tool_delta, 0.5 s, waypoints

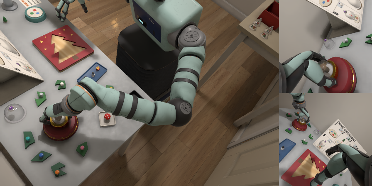R -139 527 613, 0 100 0, -76 0 -65, 81, tips 13 -10 103, 18 89 104, 3 90 105. L -143 666 259, 0 100 0, 98 0 22, 51, tips 13 -8 104, 18 -71 105, 3 -71 105. Base. Camera 725, 17 85 50, 98 -20 0

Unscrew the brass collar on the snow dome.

R500500500500500500500 L500501500500501429485t501477497i499516498m500509499 B500500500
